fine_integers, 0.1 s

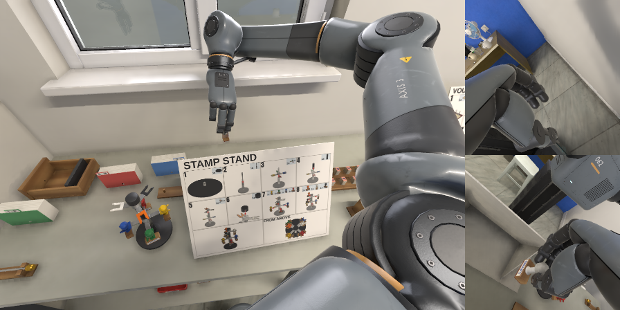R 507 -231 297, 6 13 -99, -92 40 0, 13, tips 16 33 123, 25 62 124, 6 61 124, -14 43 57. L 378 445 262, 0 0 -100, 91 -42 0, 42, tips 16 -18 123, 26 -76 124, 6 -76 124, -13 -40 67. Base. Camera 120 -40 619, 61 -35 -72, -49 -87 0
50735,-23053,29660,-16554,25206,1179,1284,1617,3255,12320,2492,6248,12436,560,6131,12432,-1353,4260,5676,37821,44517,26247,-26452,-16908,-59,4177,1614,-1769,12315,2617,-7566,12422,560,-7626,12413,-1312,-4037,6656,0,0,0

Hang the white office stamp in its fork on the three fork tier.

51671,-19078,29830,-16414,25200,1236,0,1721,3881,12148,2493,5723,12304,560,6003,12400,-1342,4264,5668,37809,44543,26224,-26455,-16910,-46,4161,1626,-1774,12317,2621,-7657,12421,560,-7633,12409,-1318,-4036,6666,-1,-1,1
